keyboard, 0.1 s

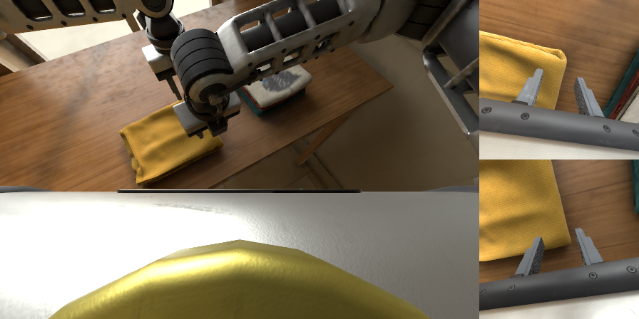R -69 347 217, -13 97 22, 87 0 50, 50. L -136 346 333, 0 100 0, 87 0 50, 50. Base. Head 0 69. Camera 1223, 0 93 36, 100 0 0

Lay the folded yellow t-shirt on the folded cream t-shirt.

R> f3 L> f4
